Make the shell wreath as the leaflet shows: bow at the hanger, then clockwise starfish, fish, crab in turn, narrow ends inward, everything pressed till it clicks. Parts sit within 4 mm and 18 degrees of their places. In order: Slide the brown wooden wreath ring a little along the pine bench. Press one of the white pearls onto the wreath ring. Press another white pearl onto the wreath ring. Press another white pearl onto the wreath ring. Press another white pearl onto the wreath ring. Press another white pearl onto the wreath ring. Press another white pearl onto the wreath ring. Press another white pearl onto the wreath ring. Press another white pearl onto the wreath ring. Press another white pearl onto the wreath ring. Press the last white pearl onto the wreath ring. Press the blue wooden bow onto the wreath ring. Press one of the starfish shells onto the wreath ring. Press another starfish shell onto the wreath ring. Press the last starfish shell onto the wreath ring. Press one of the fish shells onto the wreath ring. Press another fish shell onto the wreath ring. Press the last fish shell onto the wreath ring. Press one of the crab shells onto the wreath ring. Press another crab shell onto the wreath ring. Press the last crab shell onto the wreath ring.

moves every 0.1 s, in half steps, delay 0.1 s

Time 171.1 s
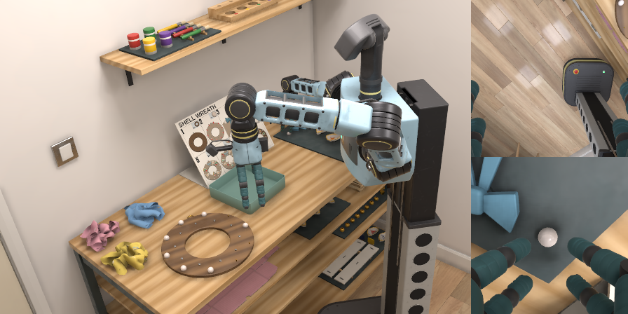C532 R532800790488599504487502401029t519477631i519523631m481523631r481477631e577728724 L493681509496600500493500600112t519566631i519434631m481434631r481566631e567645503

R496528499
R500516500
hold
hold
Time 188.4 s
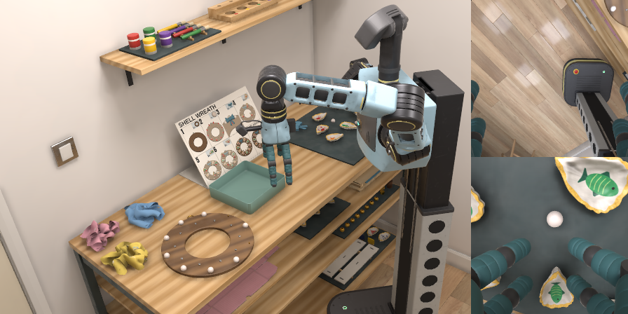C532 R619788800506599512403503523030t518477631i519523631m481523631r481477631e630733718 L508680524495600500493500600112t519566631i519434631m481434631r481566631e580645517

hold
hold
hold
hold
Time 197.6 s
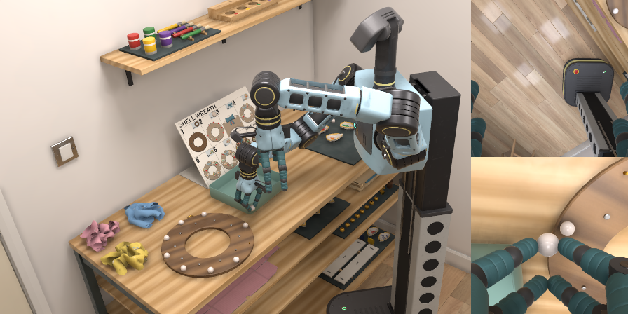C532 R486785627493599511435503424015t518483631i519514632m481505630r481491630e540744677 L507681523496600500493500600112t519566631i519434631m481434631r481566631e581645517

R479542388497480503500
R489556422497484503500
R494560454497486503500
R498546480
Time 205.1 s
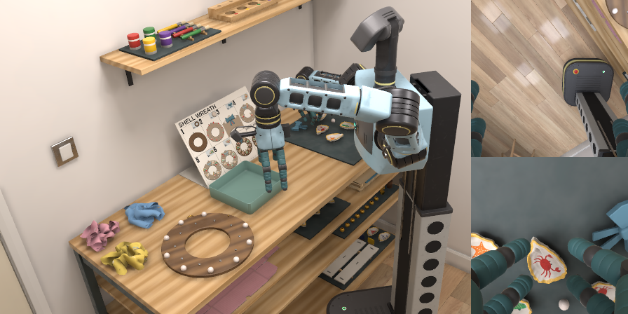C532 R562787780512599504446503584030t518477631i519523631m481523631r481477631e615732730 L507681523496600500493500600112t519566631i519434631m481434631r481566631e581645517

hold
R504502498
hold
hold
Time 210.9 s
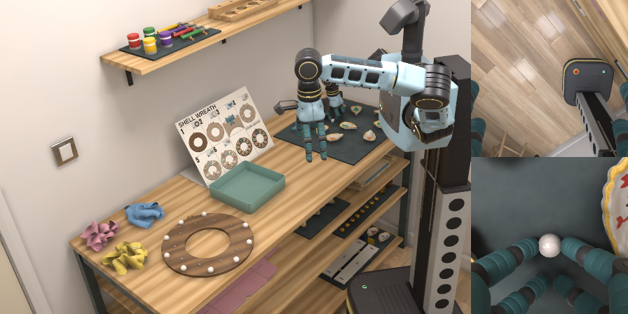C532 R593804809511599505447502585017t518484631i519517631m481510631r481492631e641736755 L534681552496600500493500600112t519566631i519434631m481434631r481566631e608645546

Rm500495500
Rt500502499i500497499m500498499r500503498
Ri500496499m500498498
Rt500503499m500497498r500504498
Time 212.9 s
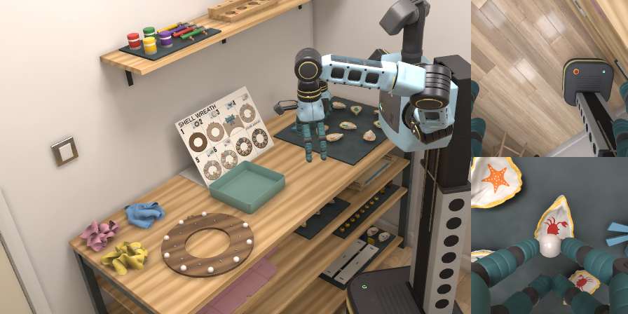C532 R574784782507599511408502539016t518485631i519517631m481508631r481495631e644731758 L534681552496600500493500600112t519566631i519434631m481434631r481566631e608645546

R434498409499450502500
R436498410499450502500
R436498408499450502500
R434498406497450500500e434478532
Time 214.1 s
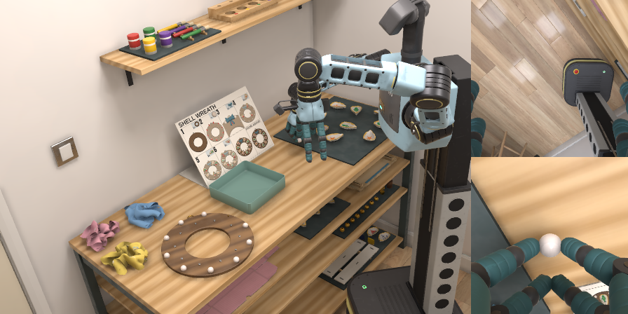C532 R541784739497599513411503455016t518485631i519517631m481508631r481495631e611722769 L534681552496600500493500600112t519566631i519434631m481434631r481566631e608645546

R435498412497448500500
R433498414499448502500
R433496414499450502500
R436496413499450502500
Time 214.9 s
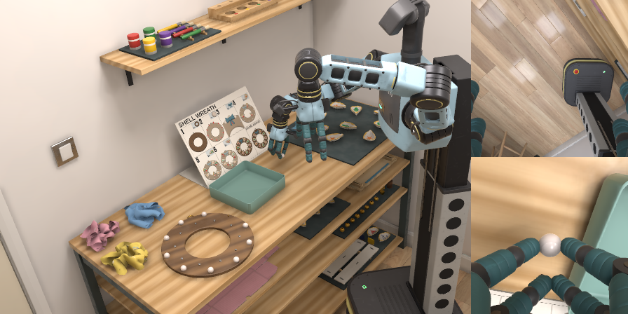C532 R517784709491599509454503411016t518485631i519516631m481508631r481495631e583738748 L534681552496600500493500600112t519566631i519434631m481434631r481566631e608645546

R436500408499450502500
R436498408499450502500
R436498408499452502500
R434496409499452502500
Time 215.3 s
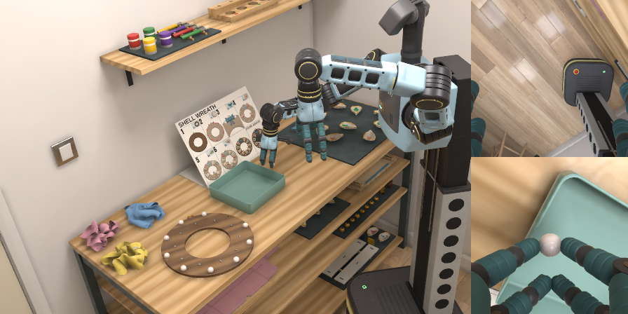C532 R505784694489599505482503402015t518485631i519516631m481508631r481495631e572738736 L534681552496600500493500600112t519566631i519434631m481434631r481566631e608645546

R436498410499450502500
R435500415499450502500
R440506421498454503500
R448512433498460503500
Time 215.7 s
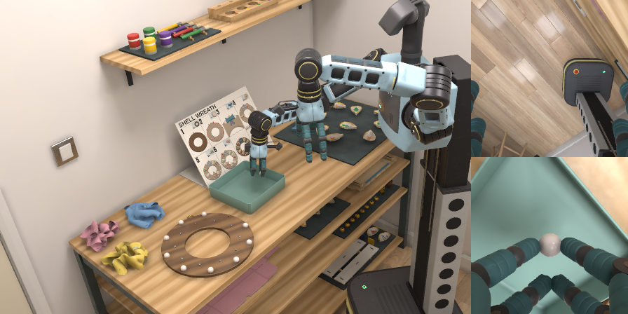C532 R493785679488599502511503401015t518485631i519516631m481508631r481495631e562734721 L534681551496600500493500600112t519566631i519434631m481434631r481566631e608645546

R463512453500472503500
R482508475500484503500
hold
hold
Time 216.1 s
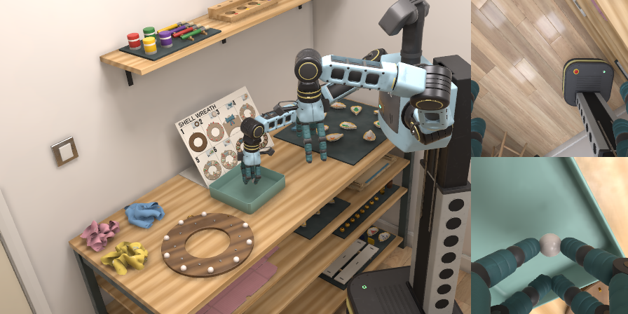C532 R488786673488599500523503403015t518485631i519516631m481508631r481495631e559732714 L534681551496600500493500600112t519566631i519434631m481434631r481566631e608645545

hold
hold
hold
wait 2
R500500503
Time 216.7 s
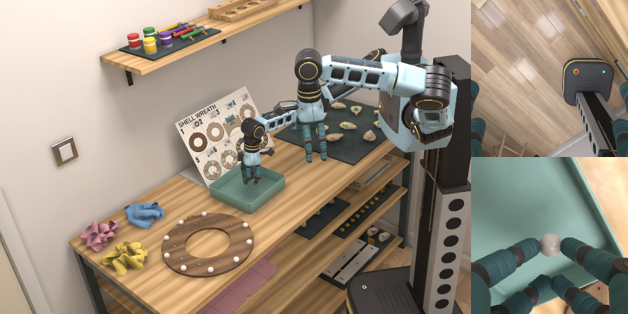C532 R488786673487599500524503403015t518485631i519516631m481508631r481495631e559732714 L534681551496600500493500600112t519566631i519434631m481434631r481566631e608645545

hold
hold
R503498502
hold
hold
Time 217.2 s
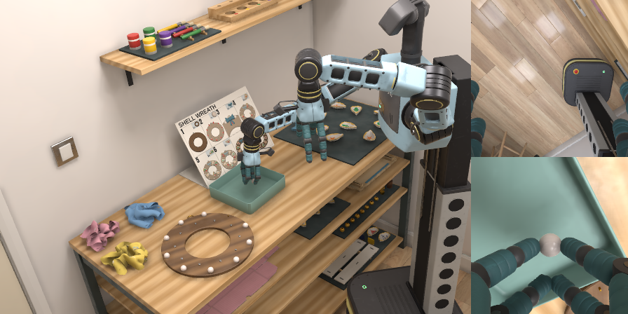C532 R487786673487599500524503403015t518485631i519516631m481508631r481495631e559732715 L534681551496600500493500600112t519566631i519434631m481434631r481566631e608645545

B501501500
B506506500
B516515500
B528525500
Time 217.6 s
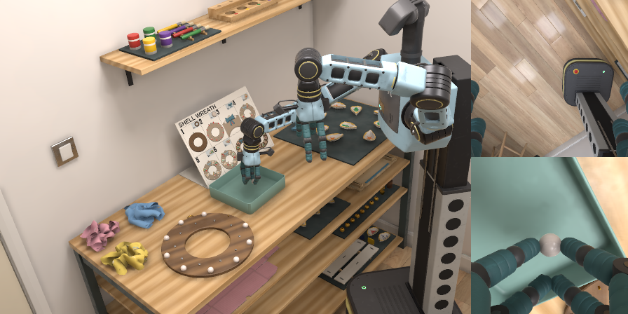C532 R486786671487599500523503403015t518485631i519516631m481508631r481495631e556732711 L533680550495600499493500600112t519566631i519434631m481434631r481566631e606645543

B537533500
B543538500
B543539500
B540536500
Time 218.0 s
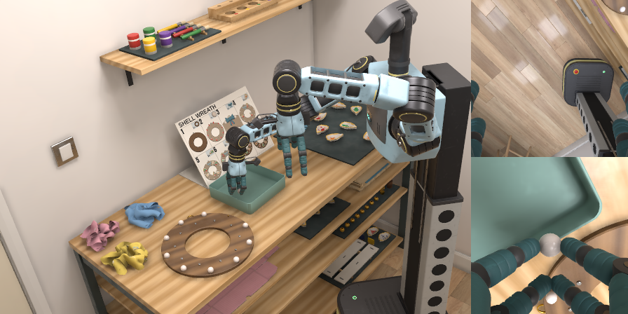C532 R469787653487599500524503403015t518485631i519516631m481508631r481495631e541732695 L515682532496600500493500600112t519566631i519434631m481434631r481566631e590645526

B532529500
B522520500
B510509500
hold
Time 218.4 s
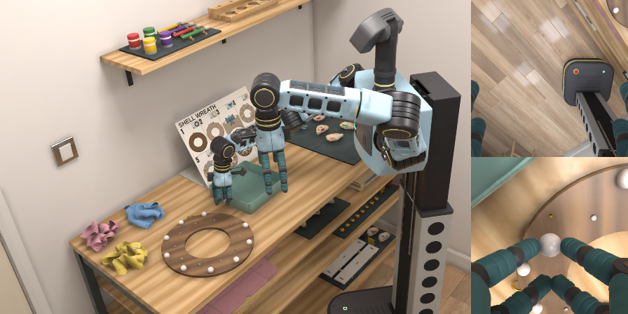C532 R460787643487599500524503403015t518485631i519516631m481508631r481495631e532732686 L506682521496600500493499600112t519566631i519434631m481434631r481566631e582645516

hold
hold
hold
hold
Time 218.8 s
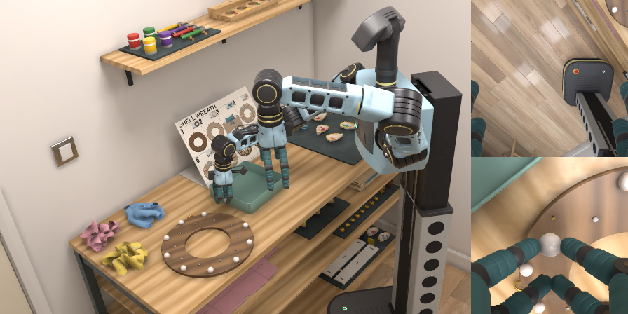C532 R461786645487599500523503403015t518485631i519516631m481508631r481495631e532732686 L508681523496600500494500600112t519566631i519434631m481434631r481566631e582645517

hold
hold
hold
hold
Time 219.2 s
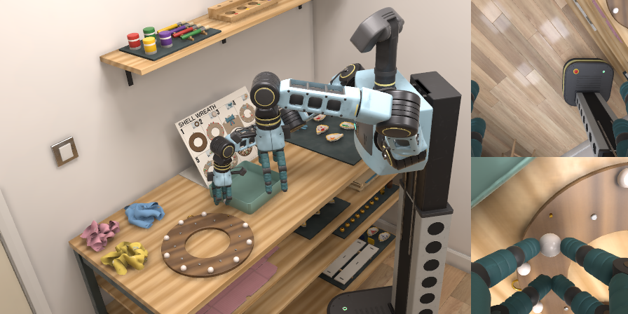C532 R461786644487599500524503403015t518485631i519516631m481508631r481495631e532732686 L507681522496600500493500600112t519566631i519434631m481434631r481566631e581645517

hold
hold
hold
R502516501
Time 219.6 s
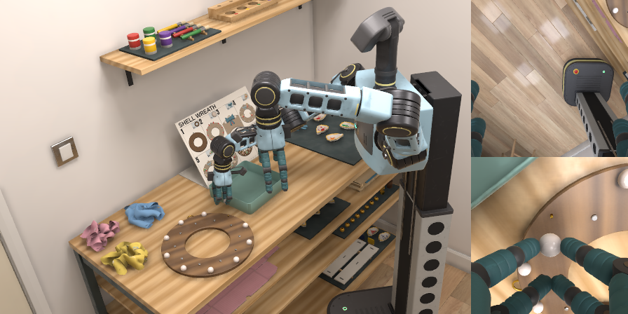C532 R461787644487599500524503403015t518485631i519516631m481508631r481495631e532732686 L507681522496600500493500600112t519566631i519434631m481434631r481566631e581645517

R502534501
R502548501
R502550501
R503538502
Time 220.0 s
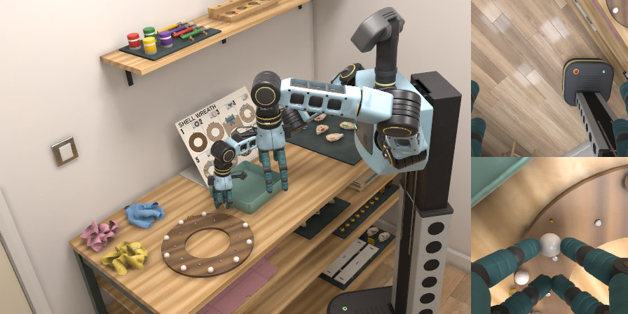C532 R460792644487599500524503403015t518485631i519516631m481508631r481495631e532733684 L507681523496600500493500600112t519566631i519434631m481434631r481566631e581645517

R504524501
hold
hold
hold
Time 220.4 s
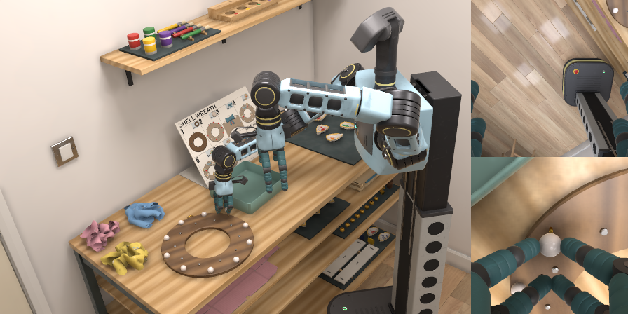C532 R461796644487599500524503403015t518485631i519516631m481508631r481495631e533734683 L507681523496600500493500600112t519566631i519434631m481434631r481566631e581645517

hold
R502500501
R503504502
R504506501
R504510501
R504512501
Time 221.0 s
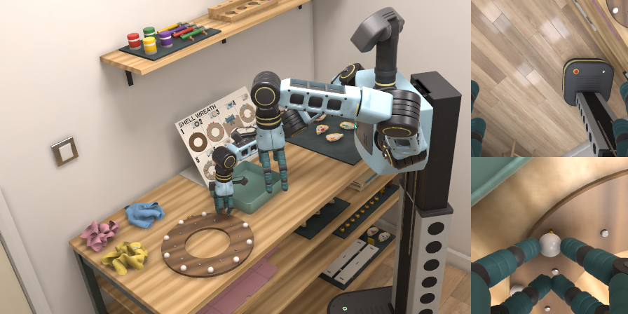C532 R461798644487599500523503403015t518485631i519516631m481508631r481495631e533735683 L507681523496600500493500600112t519566631i519434631m481434631r481566631e581645517

R502514501
R502512501
R502512501
R504512501
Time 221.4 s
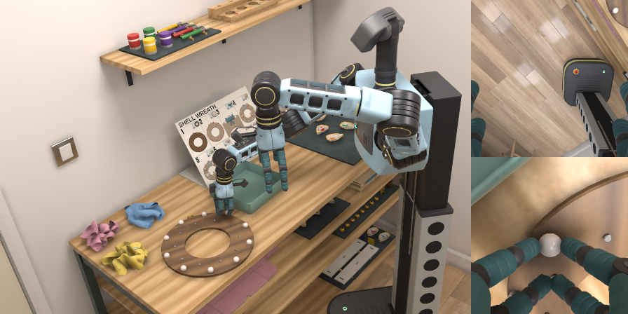C532 R461800644487599500523503403015t518485631i519516631m481508631r481495631e533735682 L507681523496600500493500600112t519566631i519434631m481434631r481566631e581645517

R504514501
R504514501
R504514501
R504512501
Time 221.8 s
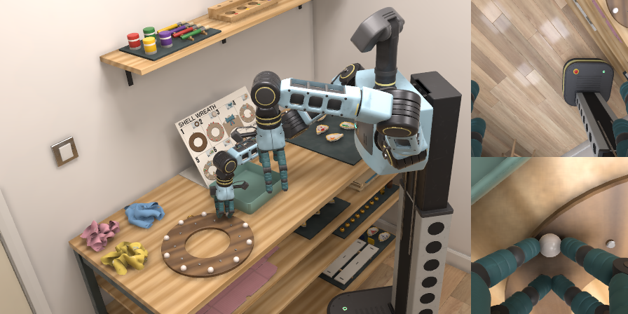C532 R461803644487599500524503403015t518485631i519516631m481508631r481495631e534736681 L507681523496600500493500600112t519566631i519434631m481434631r481566631e581645517

R504508501
R503506502
hold
hold
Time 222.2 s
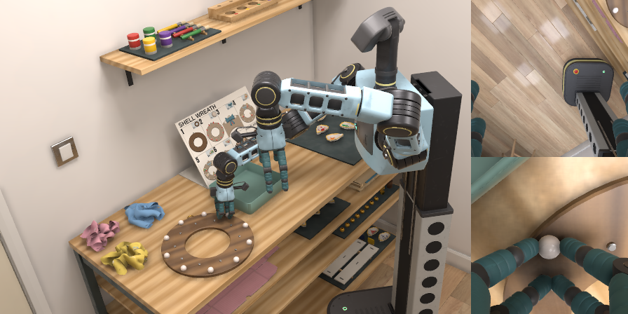C532 R461803644487599500524503403015t518484631i519516631m481508631r481495631e534736681 L507681522496600500493500600112t519566631i519434631m481434631r481566631e581645517

R503500502i500498500m500498499
R504496501500500500500t500501500i500499500m500499500r500501500
R504488501t500499500i500501500m500501500r500499500
R506480499t500497500i500503500m500503500r500497500
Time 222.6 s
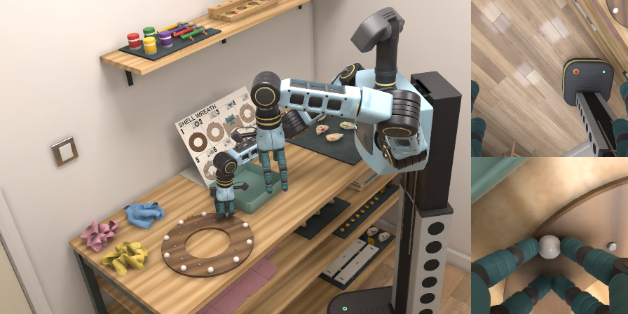C532 R461803644487599500524503403016t518484632i519516631m481509631r481495631e534736681 L507681523496600500493500600112t519566631i519434631m481434631r481566631e581645517

R504470501t500495500i500505500m500505500r500495500
R503466502t500486500i500515500m500519500r500478500
R502474504t500475500i500526500m500529500r500467500
Rt500468499i500535500m500538500r500459499
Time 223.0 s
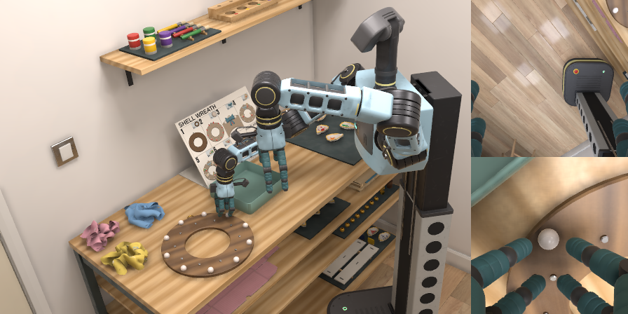C532 R461798643487599500524503403034t518475632i519524631m481518632r481484632e534735683 L507681523496600500493500600112t519566631i519434631m481434631r481566631e581645517

Rt500478499i500524500r500470499
Ri500513499
hold
hold
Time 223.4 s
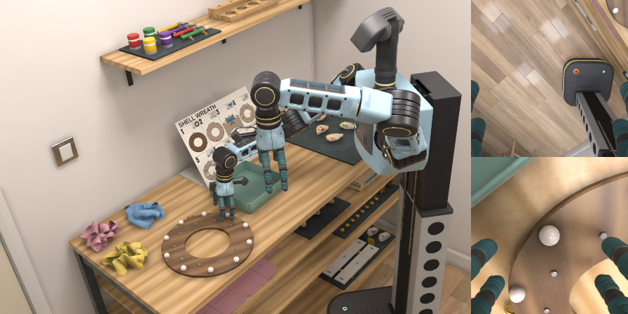C532 R461797644487599500524503403087t518449631i519551631m481551632r481449631e533735683 L507681523496600500493500600112t519566631i519434631m481434631r481566631e581645517

hold
Re508514483
Re514522473
R503500500e519528464
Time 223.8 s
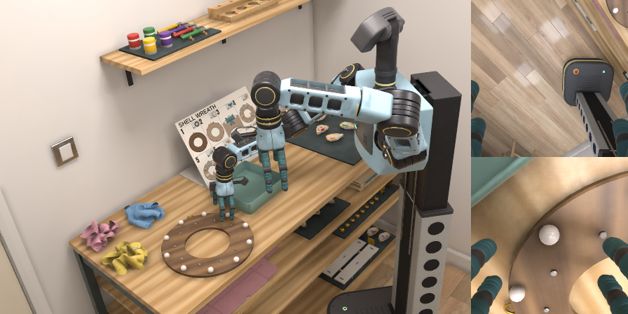C532 R461797644487599500524503403087t518449631i519552631m481552631r481448631e535737682 L507681523496600500493500600112t519566631i519434631m481434631r481566631e581645517

Re517524465
hold
R503500502
hold
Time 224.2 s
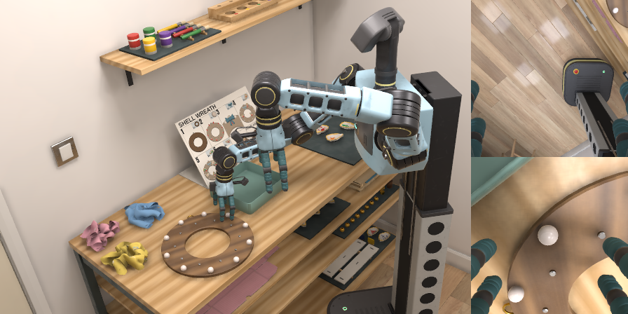C532 R461797643487599500524503403087t518449631i519552631m481552631r481448631e537740678 L507681522496600500493500600112t519566631i519434631m481434631r481566631e581645517

hold
hold
R507478508499502502500
R510456516499506502500
R524438540498510503500
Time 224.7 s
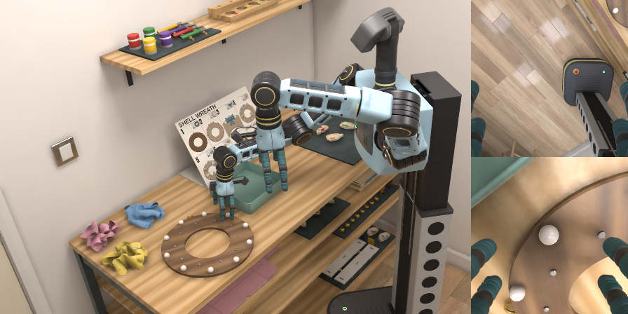C532 R462796644487599500523503403087t518449631i519552631m481552631r481448631e537740678 L507681522496600500493500600112t519566631i519434631m481434631r481566631e581645517

R537438566499512504500
R553452594499512504500
R561470613499512504500
R566486622499512504500
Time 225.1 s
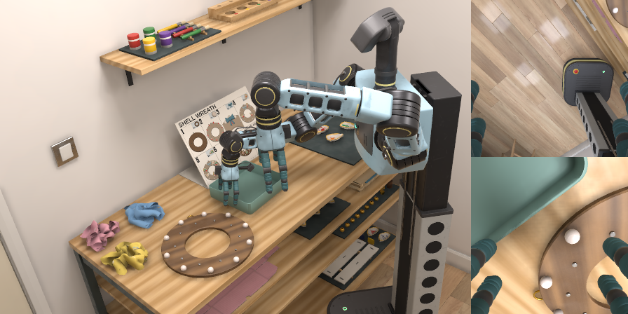C532 R469786657483599500516502401087t518449631i519552631m481552631r481448631e545745693 L507681523496600500493500600112t519566631i519434631m481434631r481566631e581645517

R568496626500512503500e579520591
R571500626500512503500
R570502627500512503500
R570502627500514503500
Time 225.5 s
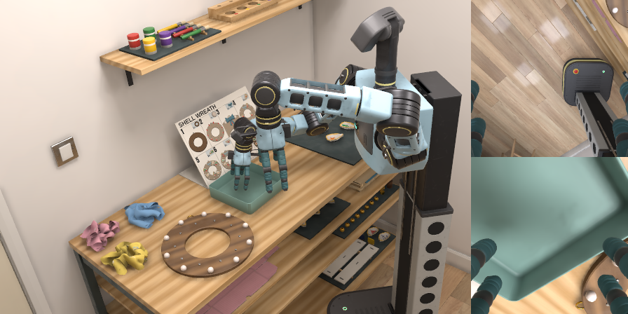C532 R481785678480598501509502400087t518449631i519552631m481552631r481448631e559748709 L507681523496600500493500600112t519566631i519434631m481434631r481566631e581645517

R570502630500514503500
R571502629500514503500e595480573
R570502627499512504500e597476565
R568502626500512503500
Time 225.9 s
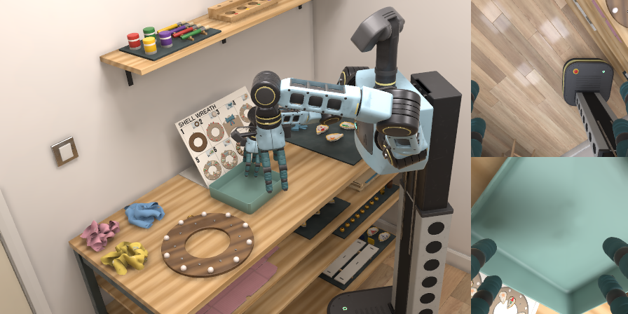C532 R492786700478598501501502400087t518449631i519552631m481552631r481448631e576745722 L507681523496600500493500600112t519566631i519434631m481434631r481566631e581645517

R565502626502512504500
R568502626502514504500
R570502627502514504500e593478518
R573500630502514504500
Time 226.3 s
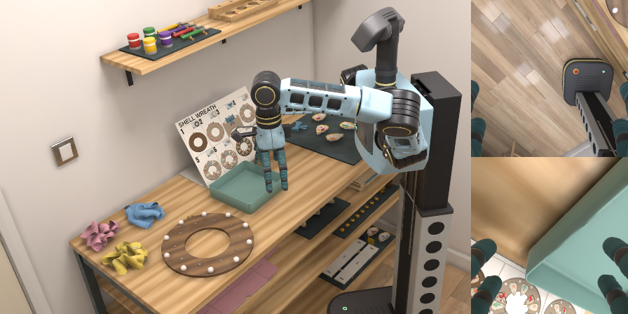C532 R502786719476597503494501400087t518449631i519552631m481552631r481448631e588741728 L507681523496600500493500600112t519566631i519434631m481434631r481566631e581645517

R573498630502512504500
R571498629502512504500
R571496629502514504500
R571496626502514504500
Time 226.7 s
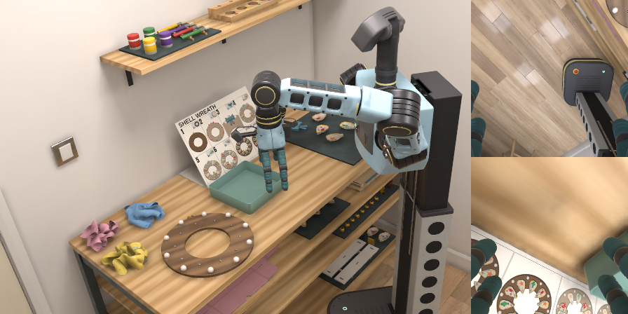C532 R513786740473596504488501401087t518449631i519552631m481552631r481448631e603739729 L507681523496600500493500600112t519566631i519434631m481434631r481566631e581645517

R571498626502514504500
R572500624503514502500
R574502623505514504500
R574500625503514505500
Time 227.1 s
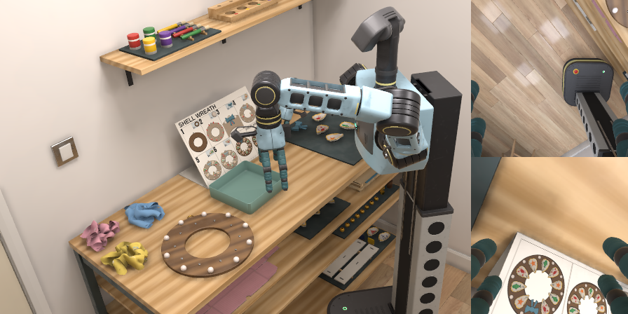C532 R526786764471595507479501402087t518449631i519552631m481552631r481448631e612737727 L507681523496600500493500600112t519566631i519434631m481434631r481566631e581645517

R576502630503514505500
R575502631502514504500
R571504629502514504500
R566508622503514505500
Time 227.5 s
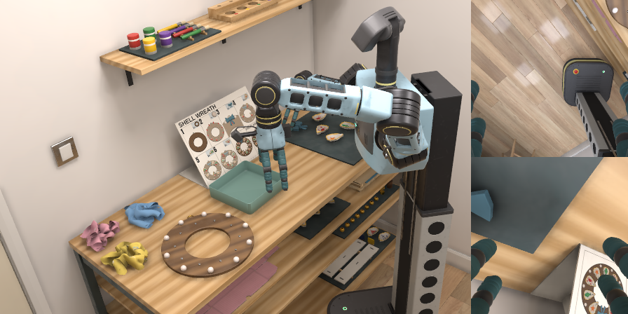C532 R538786786469594510472500404087t518449631i519552631m481552631r481448631e612735729 L507681523496600500493500600112t519566631i519434631m481434631r481566631e581645517

R563514614503514505500
R551528590505514504500
R537538563
R523532536503508500500
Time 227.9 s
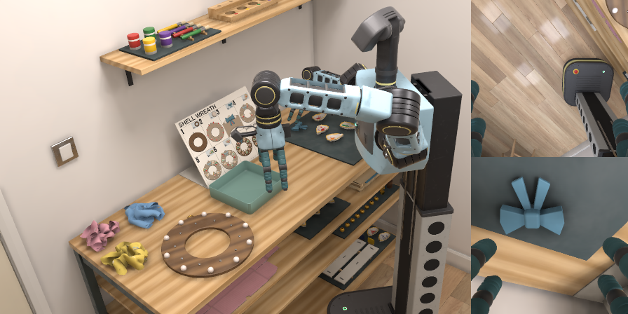C532 R547790803467593513465500406087t518449631i519552631m481552631r481448631e608733732 L507681523496600500493500600112t519566631i519434631m481434631r481566631e581645517

hold
hold
hold
hold
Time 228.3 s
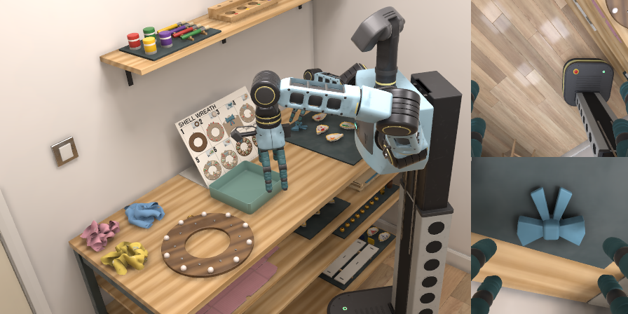C532 R548793805467593514464501407087t518449631i519552631m481552631r481448631e606733732 L507681523496600500493500600112t519566631i519434631m481434631r481566631e581645517

hold
hold
R502498497
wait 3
R486522502502500501500
R472544506
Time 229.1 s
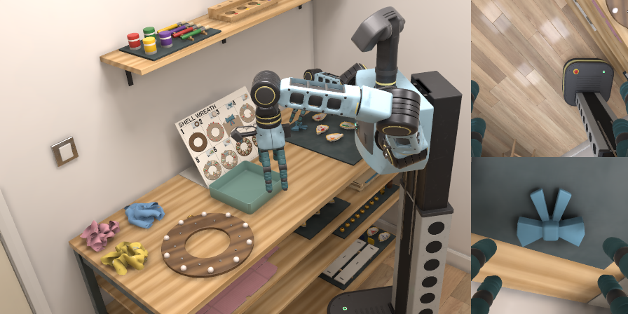C532 R548793805467593514464501407087t518449631i519552631m481552631r481448631e606733732 L507681523496600500493500600112t519566631i519434631m481434631r481566631e581645517

R472554506
R482546503502502501500
R493530499
R498518499
